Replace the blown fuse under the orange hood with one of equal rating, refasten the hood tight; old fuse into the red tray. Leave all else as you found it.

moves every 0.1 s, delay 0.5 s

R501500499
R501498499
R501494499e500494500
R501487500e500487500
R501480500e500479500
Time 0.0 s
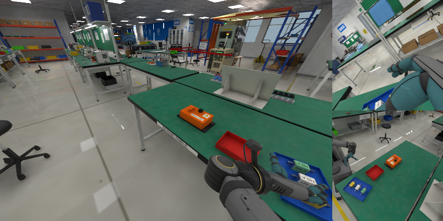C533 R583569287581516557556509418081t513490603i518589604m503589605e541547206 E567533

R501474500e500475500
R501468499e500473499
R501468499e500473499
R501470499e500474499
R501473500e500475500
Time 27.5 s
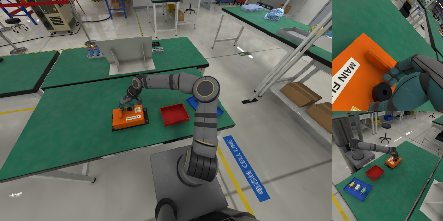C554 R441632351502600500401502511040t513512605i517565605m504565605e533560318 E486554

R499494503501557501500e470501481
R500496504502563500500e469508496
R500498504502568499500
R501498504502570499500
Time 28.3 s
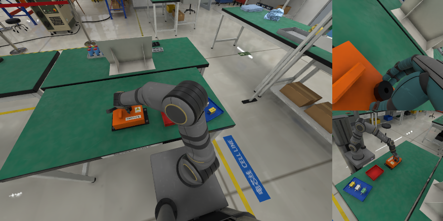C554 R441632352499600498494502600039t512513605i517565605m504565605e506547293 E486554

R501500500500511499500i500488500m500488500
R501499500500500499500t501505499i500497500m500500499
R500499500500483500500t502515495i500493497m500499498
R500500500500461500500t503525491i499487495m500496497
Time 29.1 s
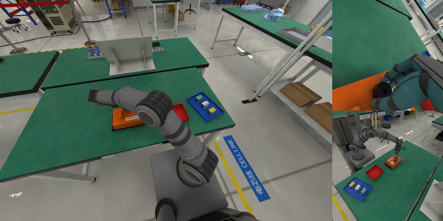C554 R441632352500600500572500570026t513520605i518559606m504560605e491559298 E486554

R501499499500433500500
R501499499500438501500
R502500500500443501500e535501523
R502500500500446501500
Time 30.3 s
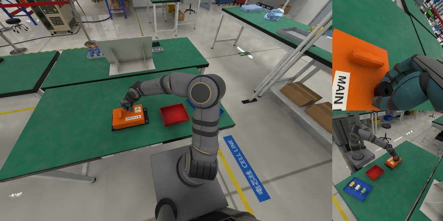C554 R441631351502600500402502521024t513522605i517557605m502558605e531555314 E486554

R501499500498462500500
hold
hold
hold
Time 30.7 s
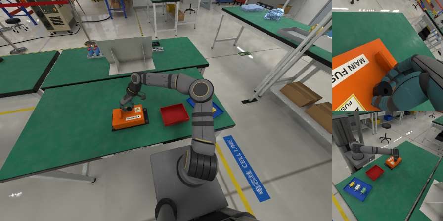C554 R441631351500600501418501443023t514521605i518557605m503558605e529578330 E486554

hold
R500499500500501500500t499515496i500491498m501496499
R499499500500502500500t500501500i500499500m500499500
R500499500500503500500t500499500i500501500m500501500
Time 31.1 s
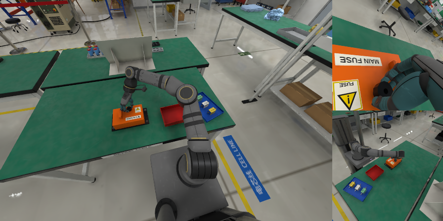C554 R442631351500600500441500419023t513521604i518557605m503558605e520583332 E486554

R500499500500507500500t500499500i500502500m500502500
R500499500500525500500t500499500i500502500m500503500e525490499
R499499500500546500500t500499500i500503500m500503500
R500499499500562500500t500494499i499507500m500506500
R500499499500568501500t499494499i500505500m500504500
R500500499499570501500t499496500m501503500
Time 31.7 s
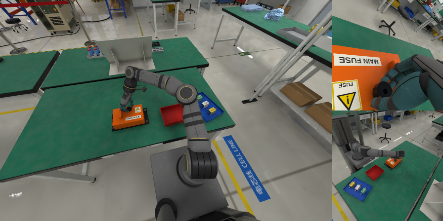C554 R442631351500600500439500420027t514519605i518558605m503559605e521583332 E486554

R500502500499569501500
R501502500500563501500t500501500
R501500501501557501500t500501500
R501497502501552501500
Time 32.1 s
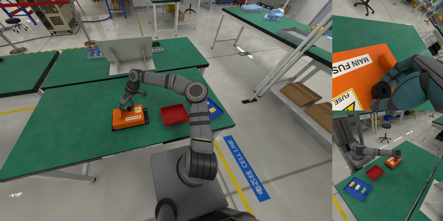C554 R441631351501600501407501463036t513515604i518564605m503564605e534571326 E486554

R500495502501551501500
R499494502501551501500
R499495502501555500500
R500496504502562500500e469508494
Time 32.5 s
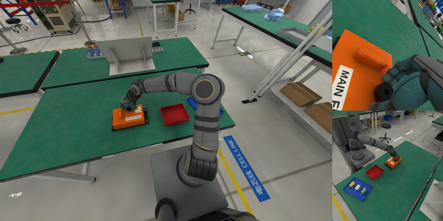C554 R441632351501600499408502540040t513513604i518565605m504565605e525550306 E486554

R500497504502567499500
R501498503502570499500
R501499502502570499500
R502499501501570499500
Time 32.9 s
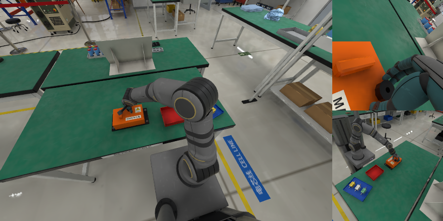C554 R441632351500600498441502581039t513513604i518565605m504565605e514545293 E486554

R501499500501557499500t500506500i500494500m500495500
R501500499500534499500t500511500i500489500m500489500
R501500499500513499500t500512500i500488500m500488500
R501499500500501499500t500502500i500498500m500499500
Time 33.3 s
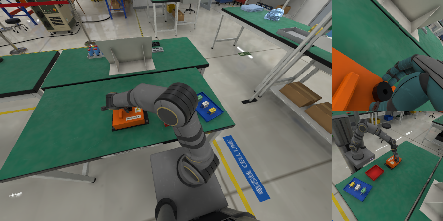C554 R441631352499600499523501597039t513513604i518565605m504565605e499552294 E486554

R501499500500485500500t501511497i499494498m500499499
R500500500500463500500t502521493i499488495m500496497
R501499500500444500500t502526491i499483494m500492497
R501499499500434500500
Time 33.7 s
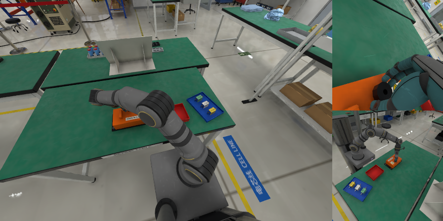C554 R441631352500600500574500567027t513519605i518559606m504559605e490560298 E486554

R501498499500431500500t501526491i499483495m501491497
R502499499500430500500
R502499499500433500500
R502499499500439500500
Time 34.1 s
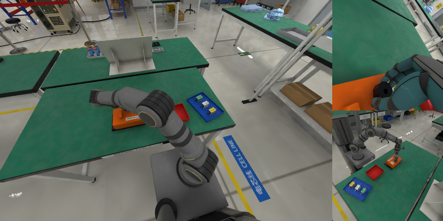C554 R441631352500600500556500583024t514521604i518557605m503559605e496554295 E486554

R502500500500445501500
R502501500500447501500e538508536
R502501501500447501500
R502500501500445501500
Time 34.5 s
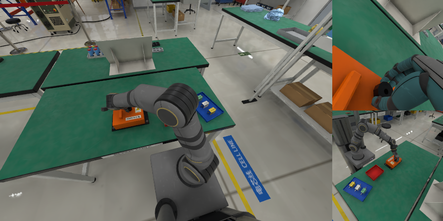C554 R441631352501600499478501598023t514521604i518557605m503558605e509546291 E486554

R502499501499440501500
R501498502499435501500
R501498502499431501500
R501499503499430501500
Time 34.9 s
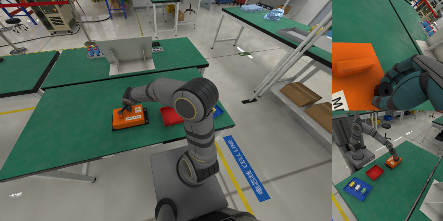C554 R441631351501600500422501562023t513522604i518557605m503559605e521547301 E486554

R501499502499430501500
R501499502498437501500t499518495i499490497m500494499
R501500501499459501500t499504499i500497499m500499499
R500500501t499499500i500501500m500501500
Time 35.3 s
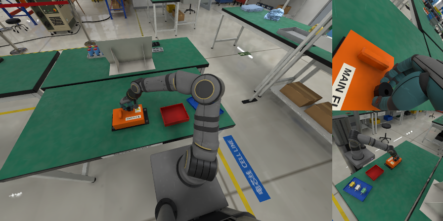C554 R441631351502600501400502495023t514521605i518556605m504558605e533565323 E486554

R500500501500497500500t498499500i500501500m500502500
R500500501500508500500t498498500i500502500m500502500
R500499501500529500500t498498500i500502500m500503500e527486497
R499499500500550500500t498493500i500507500m500507500
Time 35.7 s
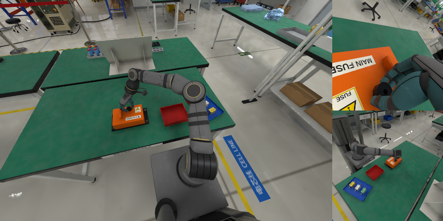C554 R442631351500600500433500426023t516521605i518556605m503558605e522582332 E486554

R500499499500564500500t498493499i499507500m500505500
R500499499499569501500t498496500i499505500
R500500499500570501500
R500501500500568501500t499501500
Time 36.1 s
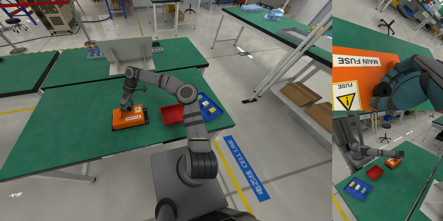C554 R442631351500600500436500424029t515518605i518559605m503560605e524581331 E486554

R501501501500562501500
R500499501500556501500
R500497502501552501500
R499495502501550501500
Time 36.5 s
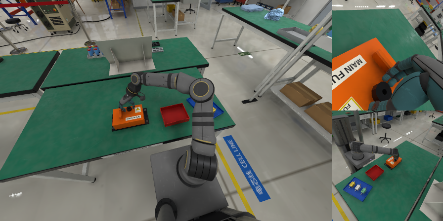C554 R441631351501600500401501487040t513512605i518565605m503565605e534563321 E486554

R500494502502550501500
R500495503502554500500
R500496503502561500500e470508495
R500498503502567500500
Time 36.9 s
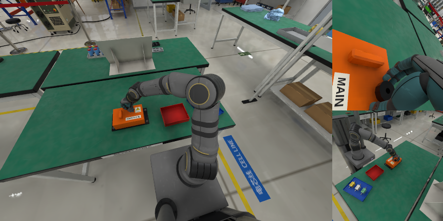C554 R441632351501600498417502556040t513513605i517565605m503565605e519546299 E486554

R501498503502570500500
R501499502501570499500
R501499501500570499500
R501500499500555499500
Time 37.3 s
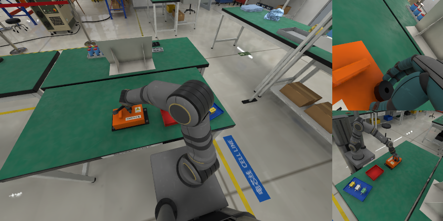C554 R441631352500600498465502594039t513513604i517565605m503565605e508546291 E486554

R501500499500533499500
hold
R501499500500503499500
hold
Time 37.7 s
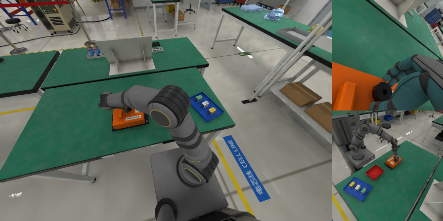C554 R441631353499600500545501589039t513513604i517565605m503565605e494555295 E486554

hold
Rt500501500i500499500
R501500500500499500500t500506500i500494500m500494500
R501500500500498500500t500512500i500488500m500489500
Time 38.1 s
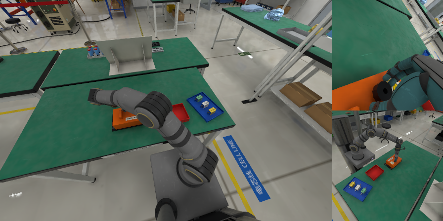C554 R441631352499600500576501565039t513513604i517565605m503565605e489560297 E486554

R501499501500497500500t500512500i500488500m500489500
R501499501500493500500t500502499i500498499m500501500
R500499500500475501500t501511497i500494498m500499499
R500499500500454501500t502521492i500488495m500496497
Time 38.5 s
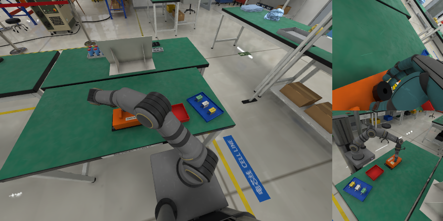C554 R441631352500600500576500565037t513514605i517564605m503564605e489560297 E486554

R501499499500438500500t502525491i500484495m500492497
R501499499500432500500
R501498499500431500500t502525492i499483495m501491498
R501498499500431500500
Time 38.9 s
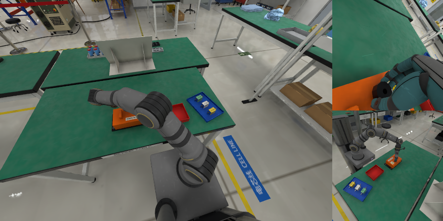C554 R441631352500600500568500573027t513519604i517559605m503559605e491558296 E486554

R502499499500436500500t502525491m501491497
R502500499500442501500
R502500500500447501500
R501501501500449500500
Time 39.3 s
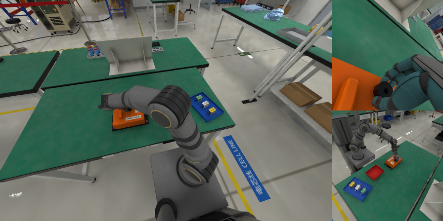C554 R441631352500600500499501600024t513521604i518557605m503558605e504548291 E486554

R501500501499449500500e546523556
R501500501499445501500
R501498501498438502500
R501498501498433502500
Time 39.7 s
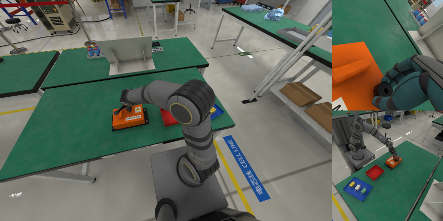C554 R441631351501600500432501574023t513522604i518558605m503559605e515545294 E486554

R501498502498431501500
R501499502499430501500
R501499501499430501500t501524492i499485495m500493498
R501499501499445501500t499512497i500493498m500497499
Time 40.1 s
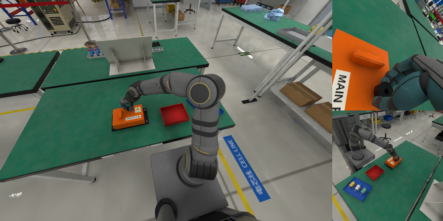C554 R441631351502600501402502517023t513521604i518557605m503558605e530555314 E486554

Rt499500500i500499500m500501500
Rt499499500i500501500
R501500500499500499500t499499500i500501500m500502500
R501500500499516499500t498499500i500502500m500503500
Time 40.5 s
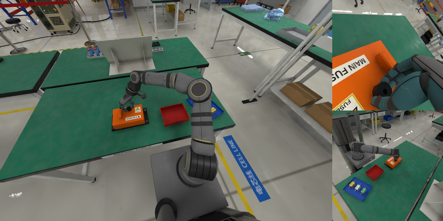C554 R441631351500600501421501439023t515521604i518557605m504557605e527577330 E486554

R500500500499539500500t498498500i500503500m500504500
R500499500500558500500t498493499i500507500m500506500
R500499499500567500500t498493499i500505500m500504500
R500499499500569501500t499496500
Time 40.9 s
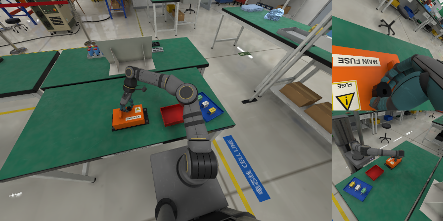C554 R441631351500600501440500420028t515518605i518558605m503559605e520581331 E486554

R500501499500569501500t499500501
R501501501500565501500
R500500501500559501500t500502500
R500498502501553501500
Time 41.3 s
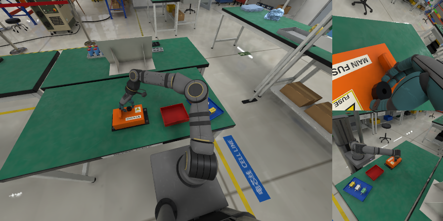C554 R441631351501600501406501465038t513513604i518564605m503564605e531570326 E486554

R500496502501550501500
R500495501501549501500
R500495502501550501500e472497474
R499496503501556500500e472504487
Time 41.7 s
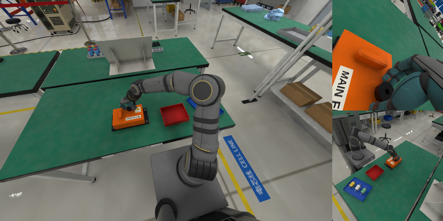C554 R441632351502600499409502541039t513513605i518565605m503565605e525550306 E486554

R499497504502563500500e468511498
R500498503502568499500
R501498502502570499500
R501499501501570499500
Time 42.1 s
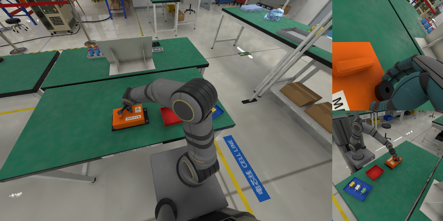C554 R441631351500600498447502585038t513514604i518565605m503565605e512545291 E486554

R501500501501568499500t500502500i500497500m500499501
R501500500501548499500t500508500i500492500m500493501
Rt500512500i500488500m500489500
R501499499500506499500t500511500i500494500m500488500
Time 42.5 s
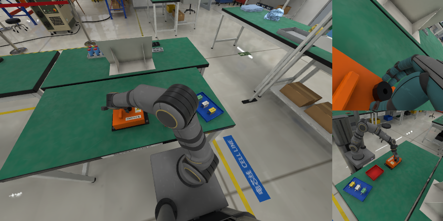C554 R441631352499600499521501598038t513514604i518565605m503565605e500550292 E486554

R501499499500497499500t500498500i500499500m500497500
R500500500500477500500t501509497i499494498m500498498
R500500499500455500500t501520494i499487496m500494497
R500499499500438500500t502528490i499482493m500491496
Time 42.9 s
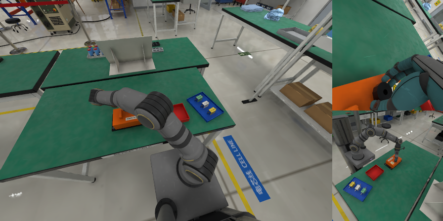C554 R441631352499600500574500567027t513519605i518558606m503559606e489559296 E486554

R500499499500432500500
R501499499499431500500i499482494m501490497
R501499498499431500500
R502499498500436500500
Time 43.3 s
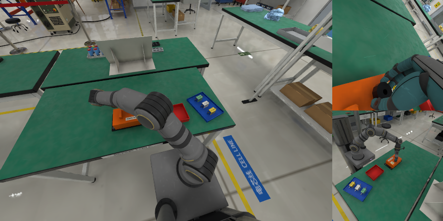C554 R441631352500600500558500582025t513520604i518557605m503558605e493556294 E486554

R502499499500443501500
R502500500500448501500
R502501500500450500500
R502500500500450500500e542518551
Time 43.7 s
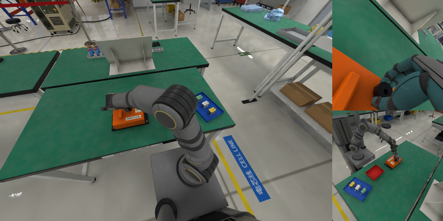C554 R441631352501600499480501598023t514521604i518556605m503558605e507546290 E486554

R501500500499448501500
R501499501498442501500
R502498501498436501500
R502499502499432501500
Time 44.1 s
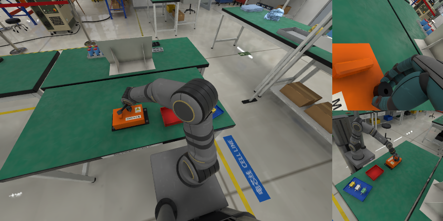C554 R441631351501600500424501565023t514522604i518557605m503558606e517545296 E486554

R502499502499430501500
R502499502499430501500t500527490
R502500501498439500500
R502500501498460500500
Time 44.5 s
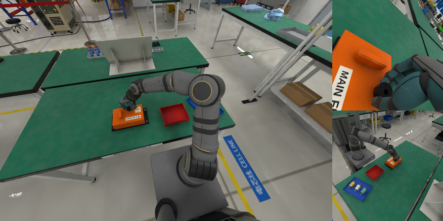C554 R441631351502600501400502503023t513521604i518556605m503557606e531558317 E486554

hold
hold
hold
hold
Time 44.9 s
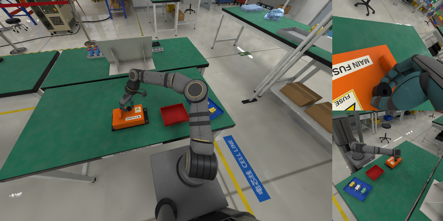C554 R441630351500600501429501430023t514521604i518556605m503557606e524578330 E486554

R500500501500501500500t499517496i499489497m500494498
R500500501500502500500t500503500i500498500m500499500
R500499501500503500500t500499500i500501500m500501500
R500500501500507500500t500499500i500501500m500502500
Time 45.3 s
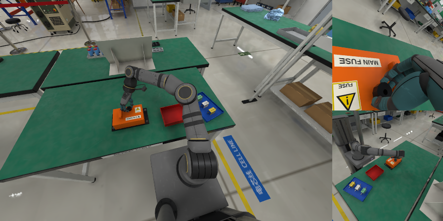C554 R442631351500600500441500419023t514521604i518556605m503557606e520581331 E486554

R500500501500525500500t500499500i500502500m500502500
R500500500500546500500t500498500i500502500m500502500
R500499499500562500500t499494499i500507499m500506499
R500499499500568500500t499494499i499508499
R500500499500570501500t499496500i499506500
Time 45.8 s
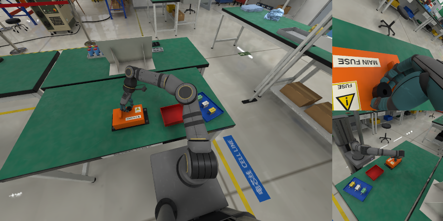C554 R442630351500600500439500421027t514518605i518558606m503559606e520580331 E486554

R500501500500569501500t500499500i500502500
R501501501500562501500t500501500
R500499501501554501500i500499500
R500497502501549501500
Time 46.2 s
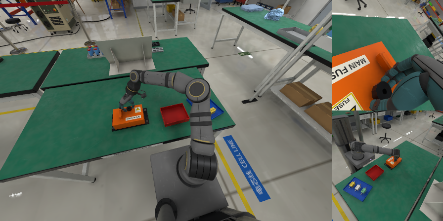C554 R441630351501600500404501472037t513514604i518563605m503564605e531567324 E486554

R499495501501548501500
R499495501501548501500
R500496502501550500500
R500497503502556500500e472505490
